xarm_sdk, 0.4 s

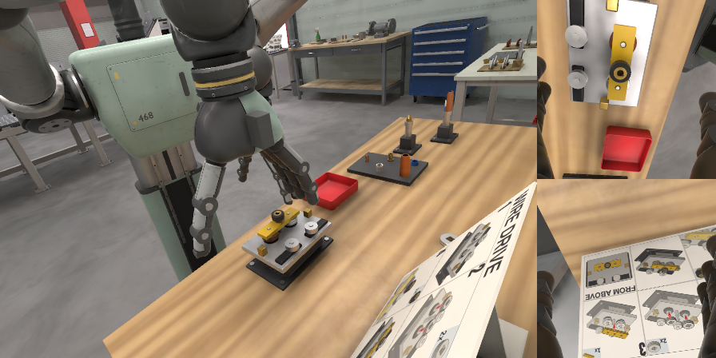R 627 -70 296, 0 0 -100, 0 100 0, 126, tips 0 -75 145, 23 74 147, 0 74 147, -23 74 147. L 421 76 198, -3 -4 -100, -97 -22 3, 126, tips 0 76 145, 23 -74 147, 0 -74 147, -23 -103 129. Base. Camera 897 -206 497, -76 46 -46, 58 79 -17
right.set_servo_cartesian([626.7, -69.7, 296.2, -179.9, -0.1, 180.0])
right.set_gripper_position(850)
right.move_thumb(0.0, -75.3, 145.1)
right.move_index(23.0, 73.6, 146.7)
right.move_middle(0.0, 73.6, 146.7)
right.move_ring(-23.0, 73.6, 146.7)
left.set_servo_cartesian([420.8, 75.9, 197.7, 178.0, -2.2, -76.9])
left.set_gripper_position(850)
left.move_thumb(0.0, 75.6, 145.0)
left.move_index(23.0, -74.1, 146.5)
left.move_middle(0.0, -74.1, 146.5)
left.move_ring(-23.0, -102.9, 128.9)
base.move(0.0, 0.0, 0.0)

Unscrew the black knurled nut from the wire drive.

right.set_servo_cartesian([626.8, -69.7, 296.3, -179.9, -0.1, 180.0])
left.set_servo_cartesian([422.1, 81.8, 197.3, 179.9, -0.2, -77.8])
left.move_thumb(0.0, 75.7, 144.9)
left.move_ring(-23.0, -102.2, 129.1)
